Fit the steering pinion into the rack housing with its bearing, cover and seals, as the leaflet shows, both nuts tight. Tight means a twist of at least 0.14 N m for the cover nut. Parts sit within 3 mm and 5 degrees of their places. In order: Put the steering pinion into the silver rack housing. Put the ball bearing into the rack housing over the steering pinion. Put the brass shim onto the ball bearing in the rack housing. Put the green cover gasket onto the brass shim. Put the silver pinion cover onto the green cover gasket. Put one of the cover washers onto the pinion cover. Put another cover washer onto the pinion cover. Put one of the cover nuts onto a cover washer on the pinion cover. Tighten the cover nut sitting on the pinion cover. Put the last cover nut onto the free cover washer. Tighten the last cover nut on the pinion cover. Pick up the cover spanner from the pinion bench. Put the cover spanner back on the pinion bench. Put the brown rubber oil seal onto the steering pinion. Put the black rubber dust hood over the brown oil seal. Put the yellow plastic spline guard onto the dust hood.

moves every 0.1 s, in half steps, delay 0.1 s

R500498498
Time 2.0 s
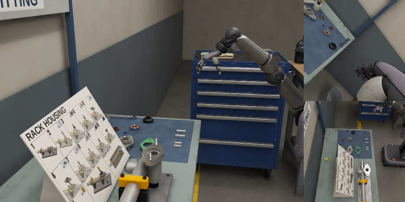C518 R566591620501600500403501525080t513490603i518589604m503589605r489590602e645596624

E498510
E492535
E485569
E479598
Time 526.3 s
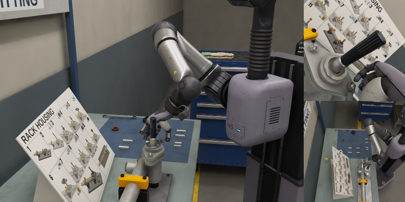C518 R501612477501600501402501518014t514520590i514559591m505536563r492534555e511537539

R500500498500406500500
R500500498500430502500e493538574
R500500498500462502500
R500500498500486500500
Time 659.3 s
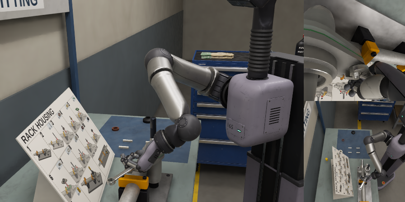C518 R480611451413511548477577441000t513548600i519537604m504536602r491536546e505555507

hold
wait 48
R500498504500504500500e492512503
R499498506500508500500
R499500508500510500500e488522503
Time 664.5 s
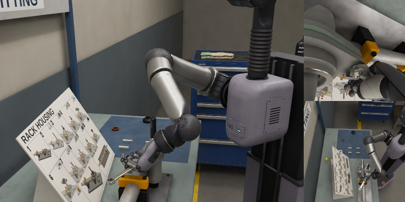C518 R480611451413511549477577441000t513548600i519537604m504536602r491536546e504555507

R499500508500510500500
R497500508500510500500e490522503
R497498508500510500500
R497498508500510500500e492518501
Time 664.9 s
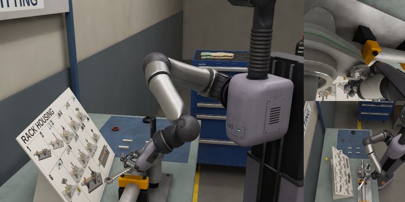C518 R480612452416511554473577442000t513548600i519537604m504536602r491536546e503559507

R497498508500510500500
R497500506
hold
hold
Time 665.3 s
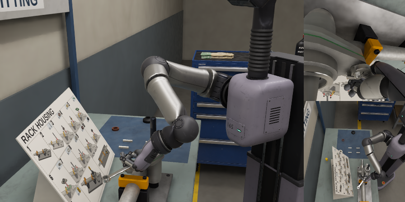C518 R480612454420511558470577444000t513548600i519537604m504536602r491536546e502561507

hold
hold
hold
hold
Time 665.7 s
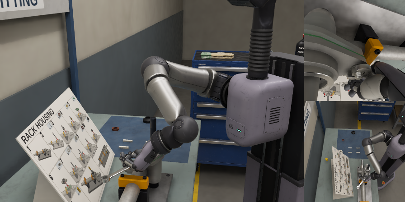C518 R480612454420511558470577444000t513548600i519537604m504536602r491536546e502561507

hold
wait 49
R500498502500504500500e496512502
R502498504500506500500
R499500506500508500500e492520501
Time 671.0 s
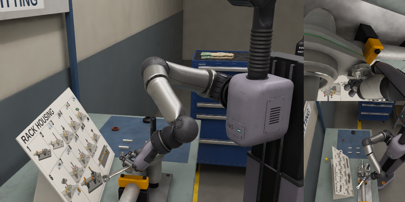C518 R480612454420511559470577444000t513549600i519537604m504536602r491536546e502562507

R499500506500508500500
R499500506498508500500e492520501
R499500508498508500500
R497500508500508500500e494518501
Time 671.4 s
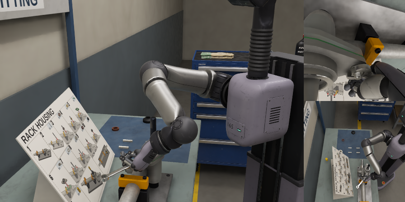C518 R480612455423512563467577446000t513548600i519537604m504536602r491536546e500565507

R497498508500508500500
hold
R500498504500504500500
hold
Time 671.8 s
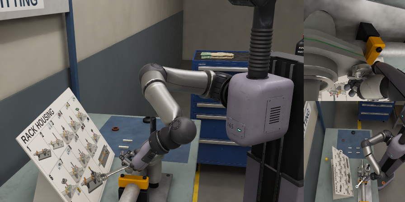C518 R480612456426512566465577447000t513548600i519537604m504536602r491536546e500567507

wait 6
R500498502
hold
hold
hold
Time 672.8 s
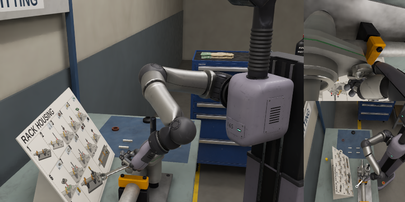C518 R480612456426511566465577447000t513548600i519537604m504536602r491536546e500567507

hold
Rr500501500
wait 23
R500498502500502500500e498510502
R502498504500504500500
R502498504500506500500e496516500
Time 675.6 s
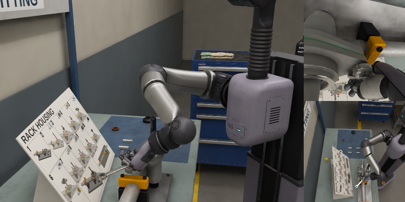C518 R480612456426511567464577448000t513548600i519537604m504536602r491536546e500568507

R502498504500508500500
R502498504500508500500e496516500
R501498506498508500500
hold
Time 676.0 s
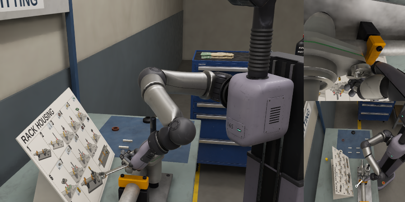C518 R480611456429511570462577449000t513549600i519537604m504536602r491537546e499570506

hold
hold
hold
hold
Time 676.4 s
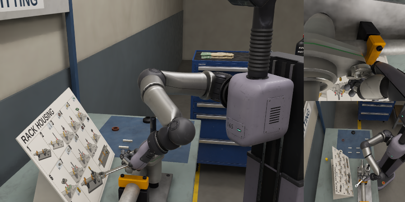C518 R480612457430512571461577449000t513549600i519537604m504536602r491537546e499571506

hold
hold
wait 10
R502498500500496500500
R502498496500492500500
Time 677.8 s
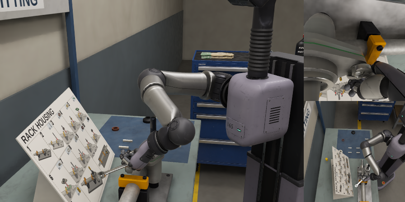C518 R480612457430512571461577449000t513549600i519537604m504536602r491537546e499571506

R503498494500490500500
R503498494500490500500
R502498496500492500500
hold
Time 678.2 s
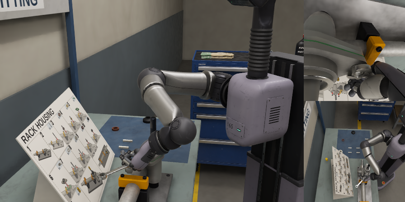C518 R480612456426511567464577448000t513548600i519537604m504536602r491537546e499571507

hold
R500496498500498500500t500496502i500501500m501504502
R499494494500496500500t500494503i500502501r500499501
R497492492
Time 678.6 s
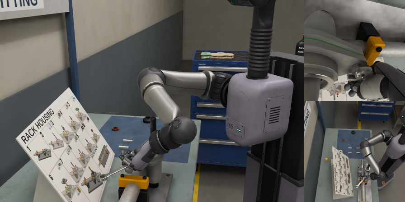C518 R480611455425511565465577447000t513548600i518537603m505536602r491537546e499570507

R495492491r500499502
R495494491t500495502i501501500
R497496494t500496502
Rt500498501m500503502
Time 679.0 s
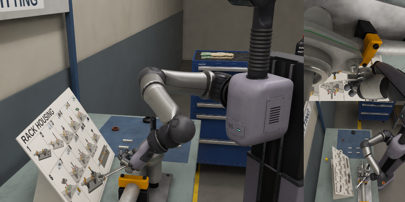C518 R478610454425511565466577447000t513548600i519537603m505535601r491535548e499570506

R502498498t500499501i500500501m500502502r500501499
Rt501501500i499499500
Rt501502499i499498499m500501501
Rt501503498i499497498
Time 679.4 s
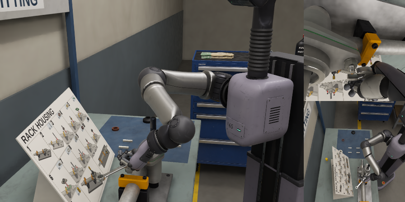C518 R478610453424511565466577447000t513548601i519537604m504535602r491536548e499570506

Rm500501500
Rt501504499m500500501
Rr500500499
hold
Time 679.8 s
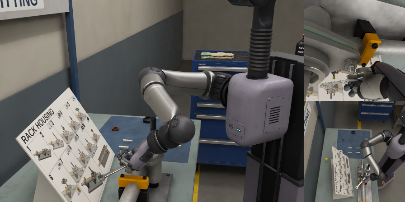C518 R478610453425511565466577447000t512547601i519536603m504535601r491536547e499570506

hold
R500498500t502505498i499497499
R496498500 B498500500
R492498495 B495500500
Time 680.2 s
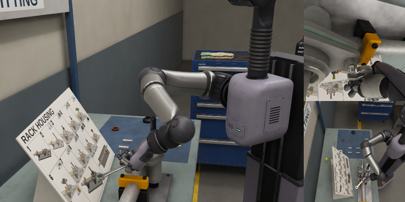C518 R478610453424511565466577447000t512548601i519537604m504534602r491536547e499570506

R489498493498500500500 B492500500
R485498491 B489500500
R477498488 B488500500
R473498488 B487500500
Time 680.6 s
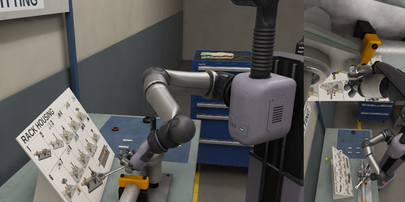C518 R479610454425512565466577446000t512548601i519537604m504535602r491536546e502570507

R471498485 B486500500
R471498485500498500500 B485500500
R471498485 B485500500
R471498485 B486500500
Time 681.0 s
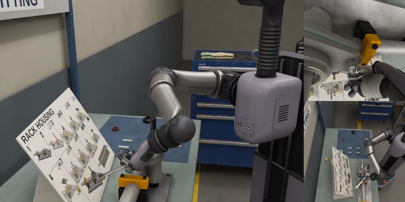C518 R479610454424512564466577446000t512548601i519537604m504535602r491536546e508571508

R473498486 B487500500
R475498488 B488500500
R481498490 B490500500
R487498493 B493500500
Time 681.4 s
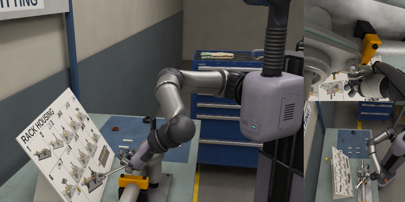C518 R479610454424512564466577446000t512548601i519537604m504535602r491536546e515571509

R490500495 B496500500
R494500495
hold
hold
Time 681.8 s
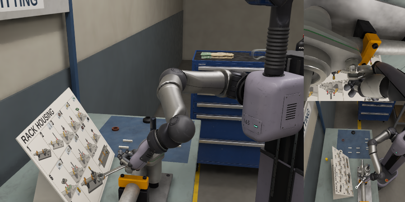C518 R478610454424512564466577446000t512548601i519537604m504535602r491536546e517572509

R502498500
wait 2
R504498502
R506500505
R505500507
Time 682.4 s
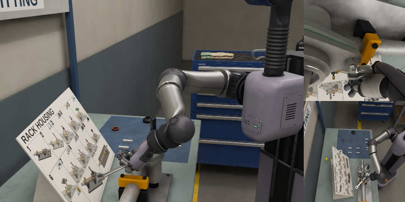C518 R478610454424512564466577446000t512548601i519537604m504535602r491536546e517572509

R505502507
R506502505
R506504503
R506504503
